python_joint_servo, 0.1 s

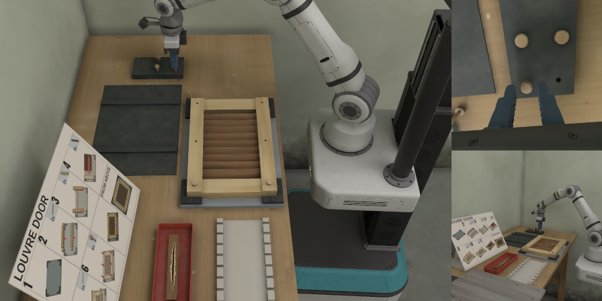R joints 22 35 86 0 59 -25, 613 -226 46, 0 0 -100, 5 -100 0, 26. Torso joints 380. Base. Camera 374 1135 1175, 3 -66 -75, -100 -5 0
arm.servo_j([0.388, 0.607, 1.498, 0.001, 1.035, -0.443])
arm.gripper.move(0.026)
torso.move(0.380)
base.move(0.000, 0.000, 0.000)

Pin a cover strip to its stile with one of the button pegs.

arm.servo_j([0.390, 0.615, 1.505, 0.001, 1.021, -0.445])
